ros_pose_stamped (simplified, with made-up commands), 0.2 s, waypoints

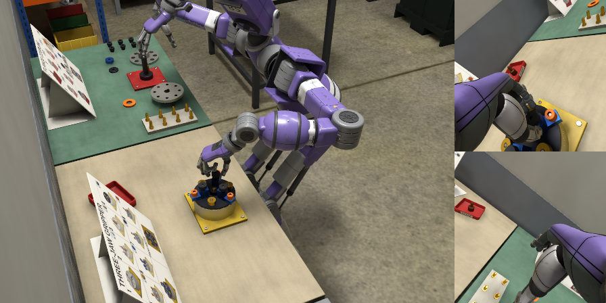R 421 -156 333, 0 0 -100, 100 0 0, 96, tips 15 -12 123, 21 106 124, 4 106 125, -13 107 122. L 423 324 125, -1 0 -100, -83 55 1, 32, tips 16 -23 125, 24 -70 125, 6 -70 125, -10 -41 65. Base. Camera 888 1447 1211, -32 -70 -64, -90 43 -2
right_pose: {position: {x: 0.4215, y: -0.1556, z: 0.3328}, orientation: {x: -0.707, y: -0.707, z: 0.001, w: 0.001}}
right_gripper: {position: 0.0960}
right_thumb: {thumb_x: 0.0149, thumb_y: -0.0119, thumb_z: 0.1231}
right_index: {index_x: 0.0211, index_y: 0.1056, index_z: 0.1242}
right_middle: {middle_x: 0.0039, middle_y: 0.1062, middle_z: 0.1253}
right_ring: {ring_x: -0.0126, ring_y: 0.1067, ring_z: 0.1216}
left_pose: {position: {x: 0.4232, y: 0.3237, z: 0.1246}, orientation: {x: 0.473, y: -0.881, z: -0.002, w: 0.002}}
left_gripper: {position: 0.0318}
left_thumb: {thumb_x: 0.0156, thumb_y: -0.0231, thumb_z: 0.1245}
left_index: {index_x: 0.0237, index_y: -0.0702, index_z: 0.1254}
left_middle: {middle_x: 0.0058, middle_y: -0.0696, middle_z: 0.1254}
left_ring: {ring_x: -0.0098, ring_y: -0.0406, ring_z: 0.0655}
base: {forward: 0.0000, left: 0.0000, turn_left: 0.000}

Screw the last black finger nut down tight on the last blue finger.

right_pose: {position: {x: 0.4217, y: -0.1557, z: 0.3327}, orientation: {x: -0.707, y: -0.707, z: 0.001, w: 0.000}}
left_pose: {position: {x: 0.4237, y: 0.3229, z: 0.1256}, orientation: {x: 0.659, y: -0.752, z: -0.001, w: -0.001}}
left_thumb: {thumb_x: 0.0155, thumb_y: -0.0232, thumb_z: 0.1245}
left_index: {index_x: 0.0237, index_y: -0.0701, index_z: 0.1254}
left_middle: {middle_x: 0.0058, middle_y: -0.0697, middle_z: 0.1254}
left_ring: {ring_x: -0.0098, ring_y: -0.0405, ring_z: 0.0649}
base: {forward: -0.0001, left: 0.0001, turn_left: 0.000}
